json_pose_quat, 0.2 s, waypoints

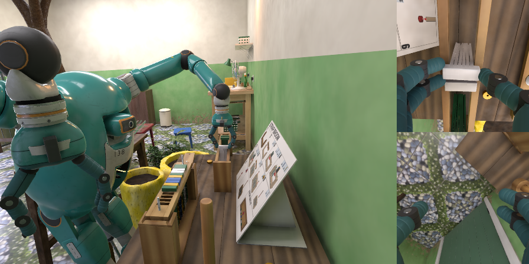R 310 -462 293, 0 0 -100, 68 74 0, 84, tips 0 -51 145, 12 50 147, -12 50 147. L 479 246 158, 0 0 -100, -100 -5 0, 38, tips 0 26 145, 12 -29 146, -12 -29 146. Base. Camera 589 -726 504, -21 94 -28, 98 20 -6
{"right": {"position": [0.310, -0.462, 0.293], "rotation": [0.002, -0.362, -0.932, 0.000], "gripper": 0.084, "thumb": [0.000, -0.051, 0.145], "index": [0.012, 0.050, 0.147], "middle": [-0.012, 0.050, 0.147]}, "left": {"position": [0.479, 0.246, 0.158], "rotation": [0.000, 0.723, -0.691, 0.000], "gripper": 0.038, "thumb": [0.000, 0.026, 0.145], "index": [0.012, -0.029, 0.146], "middle": [-0.012, -0.029, 0.146]}, "base": [0.000, 0.000, 0.000]}

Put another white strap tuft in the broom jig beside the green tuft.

{"right": {"position": [0.310, -0.462, 0.294], "index": [0.012, 0.050, 0.146], "middle": [-0.012, 0.051, 0.146]}, "left": {"position": [0.479, 0.245, 0.179], "rotation": [0.001, 0.723, -0.691, 0.000], "gripper": 0.023, "thumb": [0.000, 0.018, 0.143], "index": [0.012, -0.022, 0.145], "middle": [-0.012, -0.020, 0.144]}}
